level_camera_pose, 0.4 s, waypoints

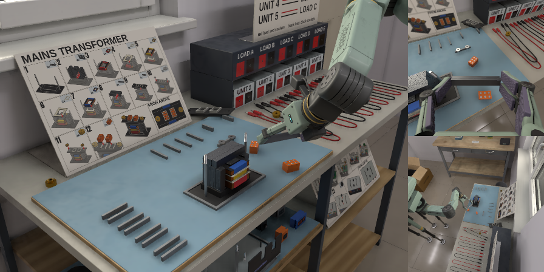R 174 410 837, -27 69 67, 93 0 37, 95. Base. Camera 512, 0 44 90, 100 0 0
R544602459473569567593500537095 B500500500

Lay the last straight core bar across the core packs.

R530600442439541568574501567086 B501500500
